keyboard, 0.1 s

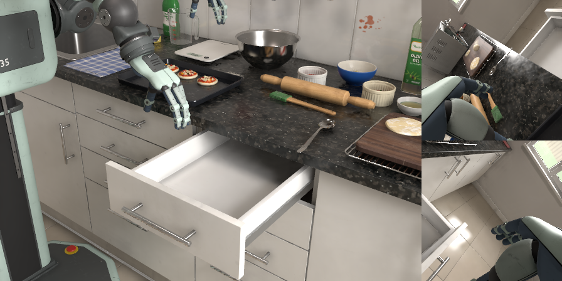R -83 372 830, 0 100 0, 78 0 -62, 81, tips 13 -10 103, 18 89 104, 3 89 105, -11 90 102. L -11 300 1305, 0 100 0, -78 0 62, 81, tips 13 11 103, 20 -89 104, 5 -89 105, -9 -34 56. Camera 1391, 0 46 89, 100 0 0

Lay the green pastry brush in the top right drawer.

R> f10 L> f9
